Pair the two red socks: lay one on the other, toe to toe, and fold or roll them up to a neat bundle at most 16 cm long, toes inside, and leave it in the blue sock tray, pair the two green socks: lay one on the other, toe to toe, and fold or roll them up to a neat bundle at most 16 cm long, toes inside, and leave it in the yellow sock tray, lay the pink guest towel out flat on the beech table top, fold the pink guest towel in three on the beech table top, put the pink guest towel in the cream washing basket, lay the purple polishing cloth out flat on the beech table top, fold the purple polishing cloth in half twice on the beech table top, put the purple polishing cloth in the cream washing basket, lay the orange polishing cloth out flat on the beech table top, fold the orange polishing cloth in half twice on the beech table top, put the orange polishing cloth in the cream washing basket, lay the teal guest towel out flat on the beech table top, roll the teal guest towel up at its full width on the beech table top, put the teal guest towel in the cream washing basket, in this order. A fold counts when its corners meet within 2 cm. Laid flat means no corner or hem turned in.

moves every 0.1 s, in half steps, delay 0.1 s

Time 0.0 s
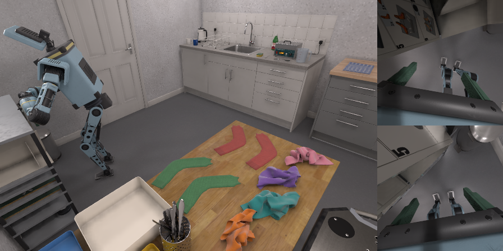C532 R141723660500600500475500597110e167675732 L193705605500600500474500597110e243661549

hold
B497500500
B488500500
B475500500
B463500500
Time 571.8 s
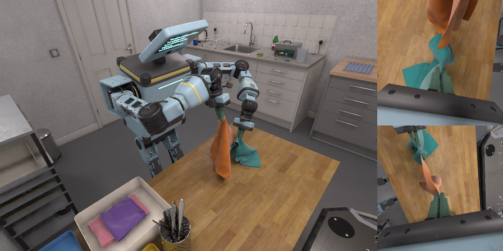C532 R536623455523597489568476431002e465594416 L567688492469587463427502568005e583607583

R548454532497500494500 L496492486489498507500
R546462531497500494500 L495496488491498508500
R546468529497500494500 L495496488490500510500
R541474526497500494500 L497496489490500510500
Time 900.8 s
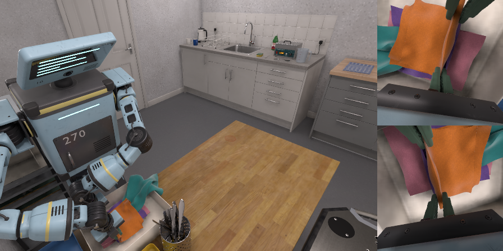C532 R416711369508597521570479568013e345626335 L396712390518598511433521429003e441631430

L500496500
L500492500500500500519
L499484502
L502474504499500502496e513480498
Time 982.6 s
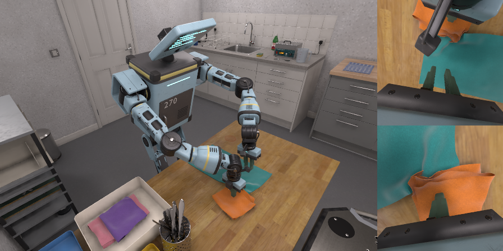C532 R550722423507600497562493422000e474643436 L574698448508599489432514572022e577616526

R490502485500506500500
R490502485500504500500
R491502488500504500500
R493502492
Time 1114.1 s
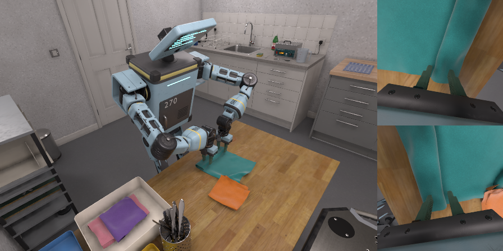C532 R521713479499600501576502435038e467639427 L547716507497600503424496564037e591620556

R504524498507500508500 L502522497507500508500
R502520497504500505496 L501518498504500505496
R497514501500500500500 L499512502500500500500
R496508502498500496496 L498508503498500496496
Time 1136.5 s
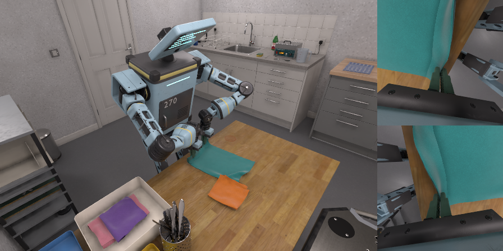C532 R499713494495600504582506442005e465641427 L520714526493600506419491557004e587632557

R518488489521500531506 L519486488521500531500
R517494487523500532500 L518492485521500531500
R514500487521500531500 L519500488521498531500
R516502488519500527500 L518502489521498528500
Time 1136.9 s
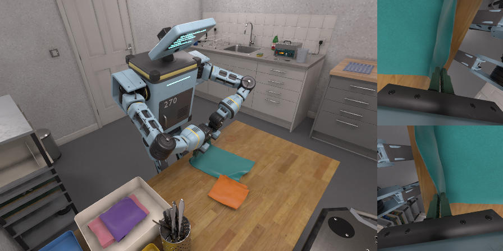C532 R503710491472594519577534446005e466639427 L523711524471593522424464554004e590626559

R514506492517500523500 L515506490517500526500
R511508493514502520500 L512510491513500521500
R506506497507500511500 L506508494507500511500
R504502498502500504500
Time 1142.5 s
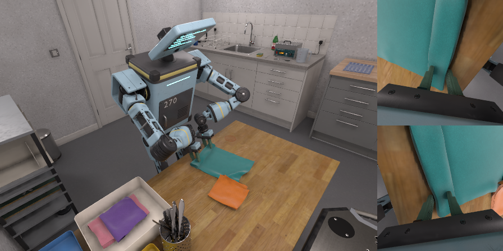C532 R505720490526595481577468445029e466644430 L528721522525595483422530555030e582641555

R506500494499500497496 L507500495498500499500
R505500496499500495500 L505500496498500496496
R503500499495500493496 L504500498495500493500e494514503
R501500498493500492500 L504500498494500490496
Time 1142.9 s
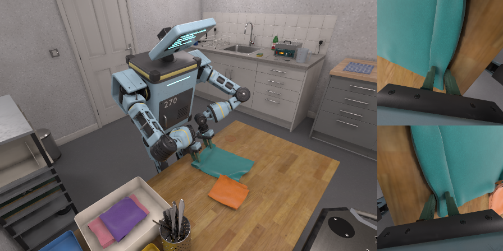C532 R506720489529594480576465446022e466644430 L529721521527595482423533554023e582641555

R503500499493500492496 L503502499493500492500
R503500499493500492500 L503502499493500492496
R502500501497500494496
R500500500 L501500498499500497496
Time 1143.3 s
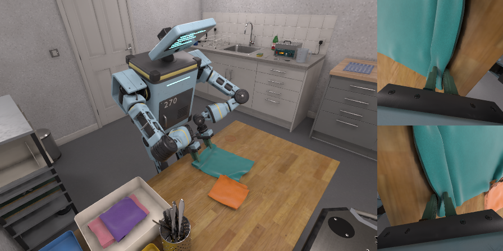C532 R506720489534591476574458447018e467646432 L529721521532592478425539553016e580644555

R499500497500500500496
L501502498500500500497
R501502498500500500497 L500502500
L500502500500500500497
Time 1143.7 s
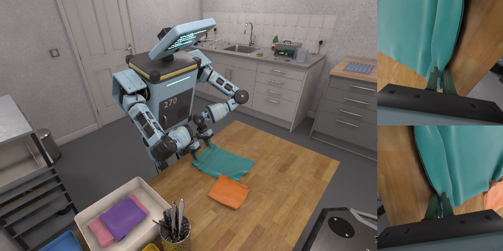C532 R506720489535590476574457448008e466646432 L529721521534591477425541553012e580644554

R500502500499500502497
hold
R501504498500500500500
L500502500499500502497
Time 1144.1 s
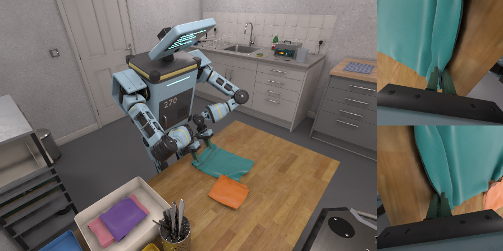C532 R506720489535590475574457448006e467646432 L529721521534591477425541553011e580644554

L500502500500500500506
R500504500500500500506 L500504500502500501506
hold
hold
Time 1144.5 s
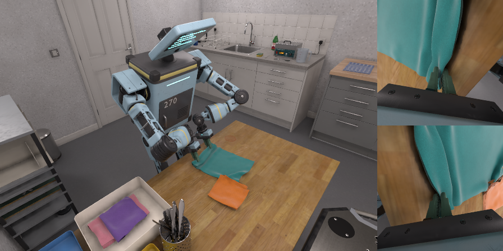C532 R506720489536590475573456448006e467646432 L529721521534591477425541553010e580644554

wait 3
R501496498503500506500 L502496501504500505500
R501488498507500511500 L502488501507500511500
R503480499512500516500 L503480499512500516500
R503478499514500520500 L504478498512500519500
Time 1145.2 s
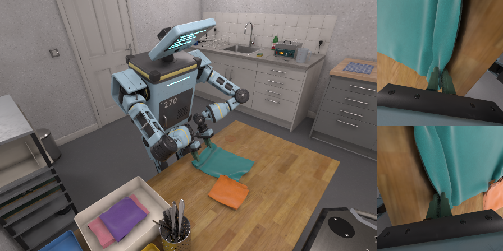C532 R506719489534591476574459447006e467645431 L529720521532592479424538553009e581642555

R505478496517500523500 L505476496515500522506
R507480495517500526500 L507476495518500524500
R512480491518500529500e506466485 L512478491521500528506
R513482489521500531500 L516484488521500531500
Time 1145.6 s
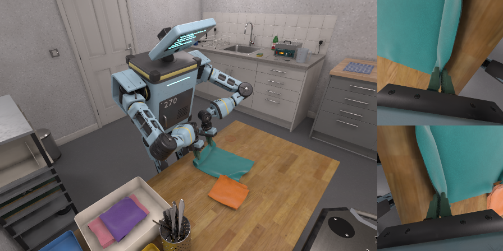C532 R507714488517598488580479444005e467639427 L530714520515598490420518557007e586634558

R517484487523502532500 L517486487523500532500
R516490488521502531500 L517490487521500531500
R519496488521500531500 L517494487521500531500
R519500488521500531500 L519498488521500531500
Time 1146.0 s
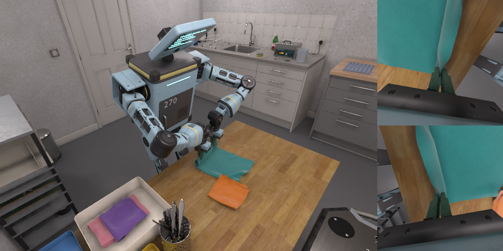C532 R511710485494600504581507442005e468634425 L534711518493600506419491558006e590625561

R519502488521500531500 L519502488523500532506
R517502487521500528500 L516504488521498528500
R509502492513500517500 L508502493512498519500
hold
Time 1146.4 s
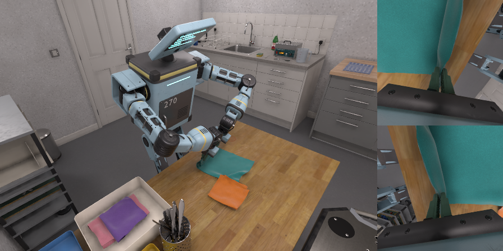C532 R515711482473594519577534445005e471636428 L538712515471593521423464553006e590624560

hold
hold
R500500500
R500500500501500503500
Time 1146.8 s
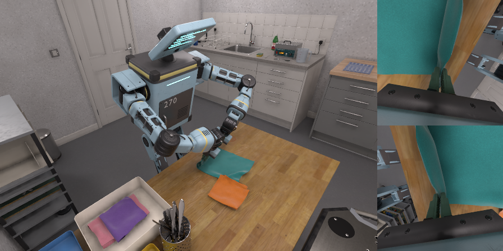C532 R515711482471593521576536446005e471636429 L538711515468592523424461553006e590624560

hold
hold
R506504494509500512500 L506506497511500513500
R513508489518500524500 L512510491520500525500
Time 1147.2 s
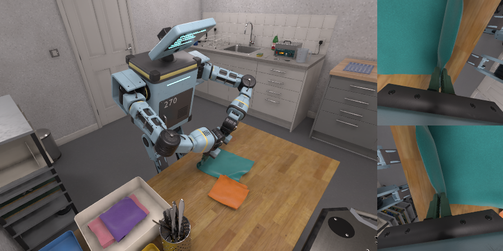C532 R515711482470593521576537446005e472636429 L538712515468592523424461553006e590624560

R514512487521500531500 L516512488521500531500
R514512487520500530500 L515514490521500531500
R512514491519500527500 L512514491519500527500e481528468
R511516493517500523500 L511514493517500523500
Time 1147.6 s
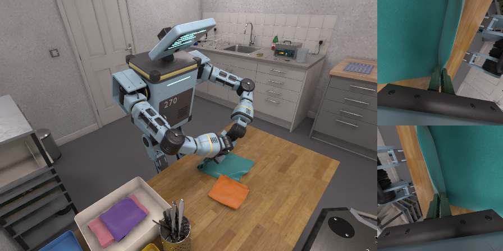C532 R518713480452581534566559453005e477640437 L541714513450579536435439545006e587630556

R511516493511500518500 L511514493512500516500
R508514493506500510500 L507514495506500510500
R505510496 L506512497502500504500
R504508498 L505508499
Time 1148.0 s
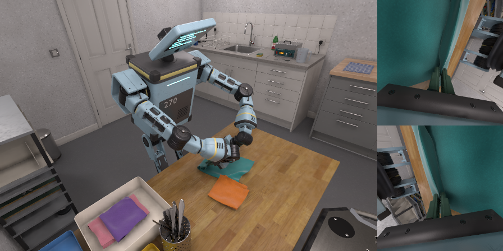C532 R521716478442570541557571459005e484643449 L543717511441569542444427539006e584635551

R502504497 L503504499
hold
L500502500
hold
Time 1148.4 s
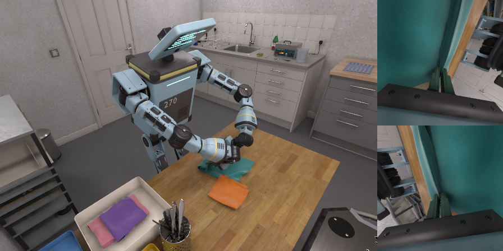C532 R521717478442570541557571459005e484644450 L544718511440568542444427539006e583636550

R500502500498500499514 L500500500499502497514
R501502498491498488504 L502502501491502488504
R504502498485498478497e475480444 L503502499483500477506
R502500497483500477500 L502500497483498477500
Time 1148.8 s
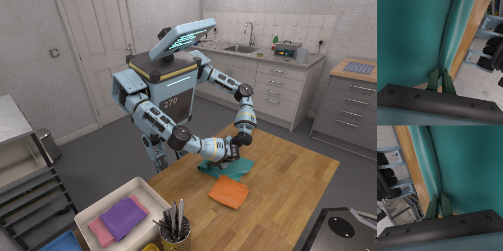C532 R521717478444573539560568457009e483643448 L544718511443571541441430541010e584635551

R503500499486502480503 L502500497486500480504
R503502499489502482500 L503502499487500483500
R504502498489500482503 L503502499487500483503e509480508
R502502497489500482500 L503502499488500484500
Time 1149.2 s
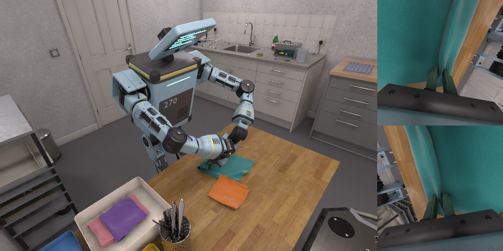C532 R522717477458586530570551450017e479640438 L544719510457585531430447548017e587631555

R504500498487500483503 L504500498488500484503
R502502497487500483500 L503502499489500482500
R505502499488500481506 L504502498488500481506
R505502496486500480500 L505502496485500478500
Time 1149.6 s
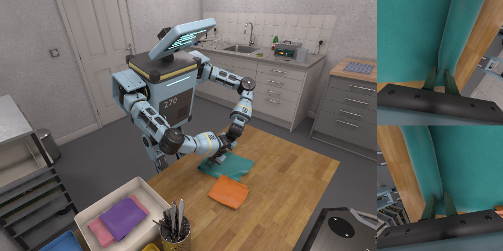C532 R522718477470593521576536446026e476638434 L545719510468592523425461553025e588627556

R506502497483500477506 L505502496482500476506
R505500496483500477500 L506500497482500478500
R504496498487500479503 L506498497486500480503
R501490498486500480500e496480484 L503490499486500480500
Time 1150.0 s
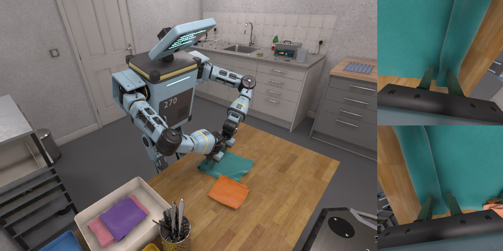C532 R523718476486599510580517443035e473635430 L546719509484598512420480556035e590625558

R497484501486500480500 L496484502486500480500e504484500
R489478507488500481500 L491478508488500481500
R481478512488500481503 L484478512488500481503
R474486517487500483500 L477484517488500481500
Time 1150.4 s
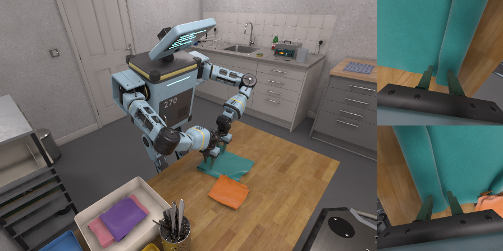C532 R522714477501600500581500442038e472631426 L545715510498600502418497557038e591622559

R476492518489500487500 L474492517490500485500
R484496512493500492500 L484496512494500490500
hold
hold
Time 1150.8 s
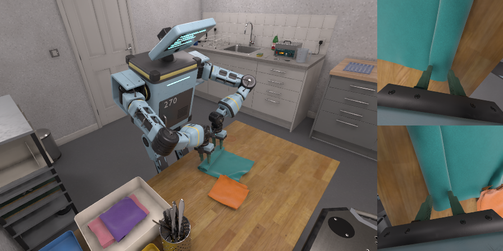C532 R518712480510599493581488442038e470631425 L541713513508600495418509557038e590624559

L500502500
hold
hold
R496502500504500505509 L494502503503500506508
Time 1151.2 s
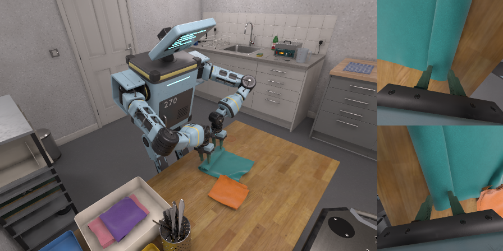C532 R518712480509599494581489442038e470631425 L541714513508600496418509557038e590624559

R494508499507500508514 L488508509505500507513
R493516500501500503500 L488516509501500503500
R493524505494500494500 L489524507495500493500
R494528506487500483500 L495526504488502481500
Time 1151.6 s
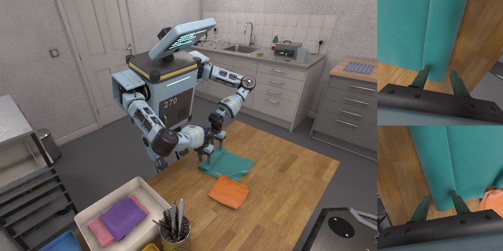C532 R517715480507600495581491442052e470632425 L539716514505600497418506557051e590625559

R497528501483500474496 L497526501483502474496
R499518502483500474500 L497518501482500476500
R497508501488500481496 L497510501485500482500
R499504502491500488500 L498506503491500488500
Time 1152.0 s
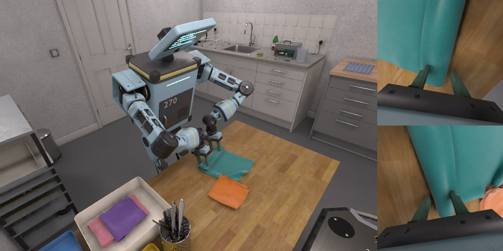C532 R516719480523596484578472444044e469637427 L539720514522596485421526556051e587633557

R498504503493500492496 L498504503493500492500
R499502502495500493500 L498504503497500494496
R501502498498498496496 L499506502498500496500
R504504498498500499500 L504506498498500496496
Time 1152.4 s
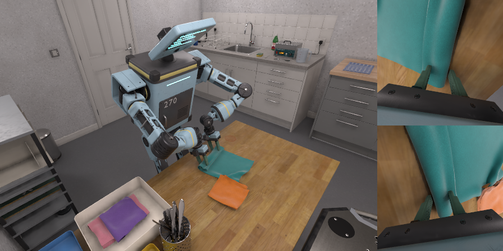C532 R516720481529593480576464446036e468639428 L538720515528594481423534554042e585636557

R505502496498500499496 L506506497
R507502495 L507504495499500497496e500496493
R506498497499500497496 L508504493
R507498495498500496500 L507502495498500496496
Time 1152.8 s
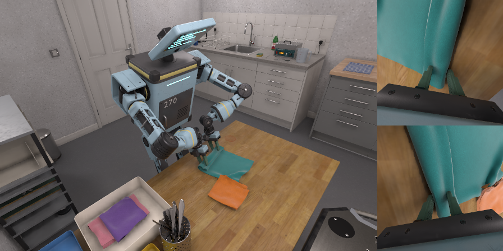C532 R516720481530593479576464446032e468639428 L539721515529594480424535554035e585636556

R504500498496500495496 L508502493494500494500
R504500498495500493500 L504502498496500495496
R501500498495500493496e505500503 L505502496497498494500
R502500497 L504500498498500496496
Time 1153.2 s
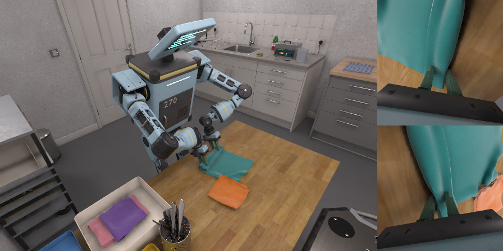C532 R517720480534591476574458447020e468639429 L540721514532592477425539553028e584636556

R504498498498500499496
L503500499500500500496
R500500500500500500497
R500502500 L500502500502500501496
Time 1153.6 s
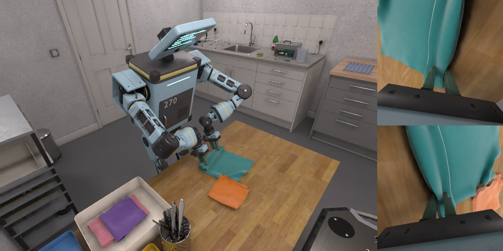C532 R518719480535590475574457448017e469639429 L540720513533591476425541553021e584637556

R500502500502500501496
L501502498500500500496
R501500498500500500497
L500502500500500500496
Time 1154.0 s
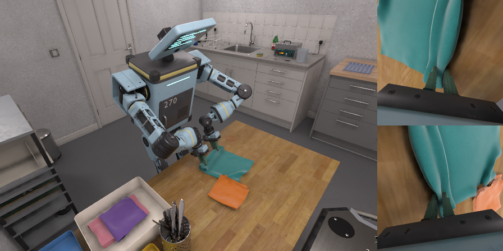C532 R517719480535590476574457447012e469639429 L540720513533591477425541553016e584637556

hold
L502504501502500501496
R500502500500500500497
hold
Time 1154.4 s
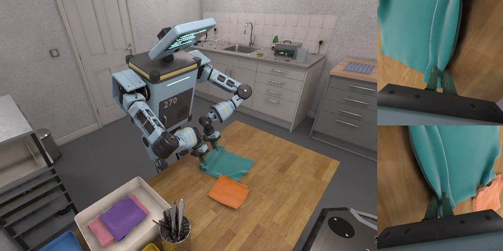C532 R518719480535590475574457448010e469639429 L540720513534591477425541553012e584637555

hold
L502504501500500500497
hold
L502504501502500501497
hold
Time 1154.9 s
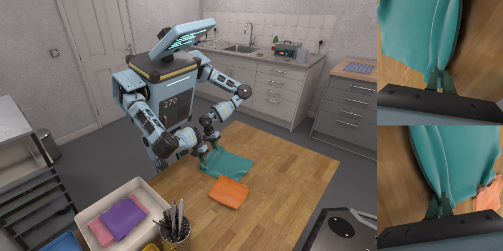C532 R517719480535590475573457448010e469639429 L540720513534591476426541553012e584637556

hold
R501492498503500506500 L502494501504500505497
R501482498506500510500 L501484498507500511500
R502476497510500515500 L504480498512500516497
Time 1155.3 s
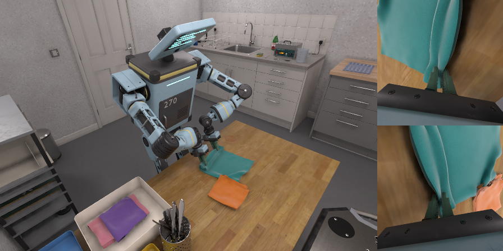C532 R517719480535591476574458447010e469638428 L540720513533591477425541553011e585636556

R503476495512500519500 L505476499515500518500
R507474492515500522500 L509474496517500523500
R507476492517500526500 L510476494519500527500
R510478490521500528500 L514478492521498528497e518450506
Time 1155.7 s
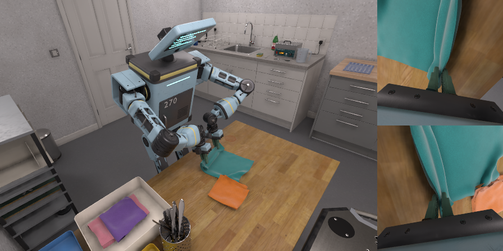C532 R518714479522596484579473444009e470633426 L541715513520597487421524556009e588629558

R512480486521500531500 L515480490522498529500
R515484486523500532500 L517484487521500531500
R517488487523500532500 L520488486523500532500
R518494485523500532500 L522494485523500532500
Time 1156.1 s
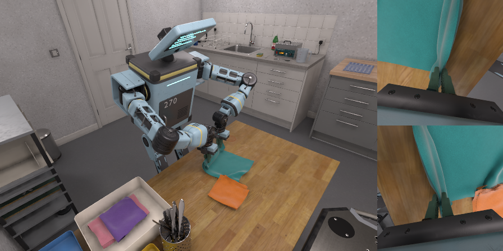C532 R521709476501600500582499442009e471628424 L544710510499600501418498558007e591620559

R517500482520500533500 L522498485523500532500
R516504484520500533500e528508528 L522502485521500531500
R515504486520500530500 L521504487521500528500
R509502492513500517500 L511504493515500518500
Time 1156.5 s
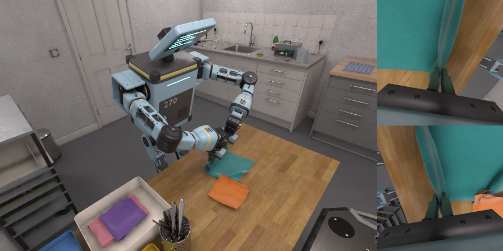C532 R525709473477596516578528444009e475629428 L548710507476596517422470555007e591619557

hold
L499502502502500501500
R498500499499500502500
hold
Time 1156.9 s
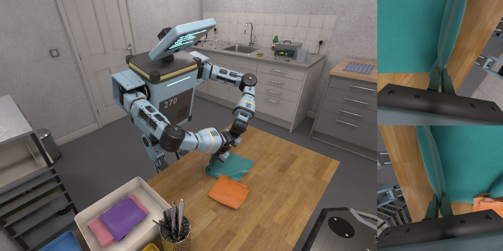C532 R527709472471593522576537446009e477631431 L550710506468592523425461553007e590621555

hold
hold
hold
R505502496507500511500 L507502495507500511500
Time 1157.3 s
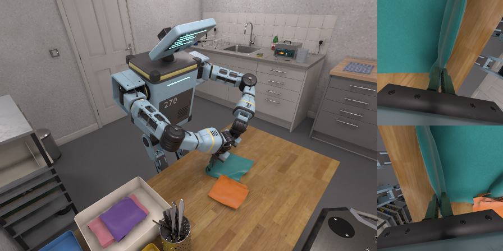C532 R527709472470593521576537446009e477631431 L550710506468592523425461553007e590621556

R509504492515500522500 L515504490516500521500
R512508491517500526500 L519508488520500525500
R512512491517500523500 L519512488518500524500
R510514490514500520500 L517514487513500521500e479526465
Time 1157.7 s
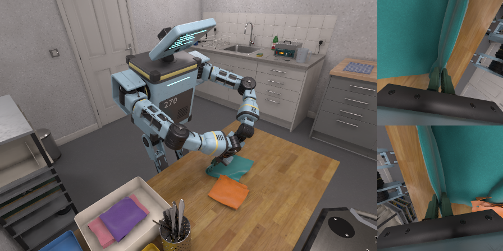C532 R529710470457585530569552451009e482634437 L553711503456584532431445548007e588625552

R508514491512500516500 L515514490512500516500
R505508496506500510500 L510508494507500508500
hold
hold
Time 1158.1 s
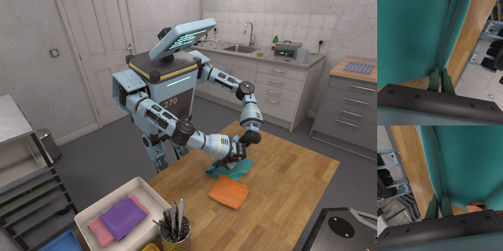C532 R531712469449578536564562455009e488637450 L555714502447577537437436544007e584629546

hold
L500502500
hold
R498500499
